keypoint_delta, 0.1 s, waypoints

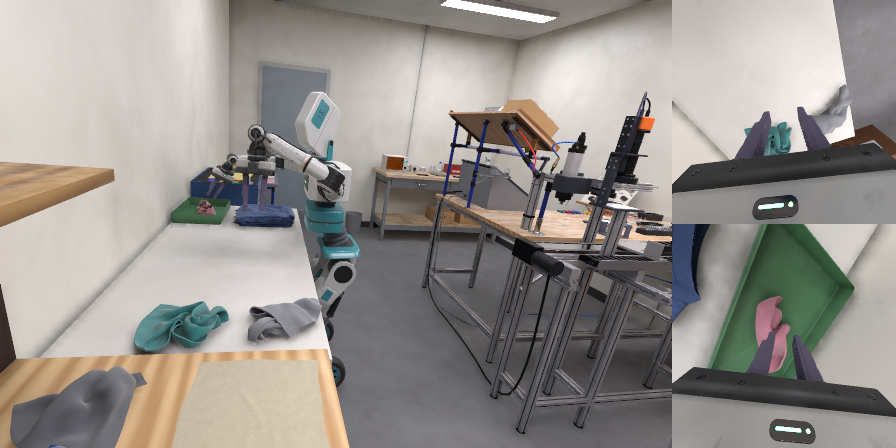R -723 502 2044, -46 88 -10, -77 -45 -46, 32. L -272 322 1194, -1 99 -14, 100 0 -9, 50. Base. Camera 1455, 3 29 96, 100 -9 0

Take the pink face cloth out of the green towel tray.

R490530503500501493500499495 L499500500501501499501501500 B500500500
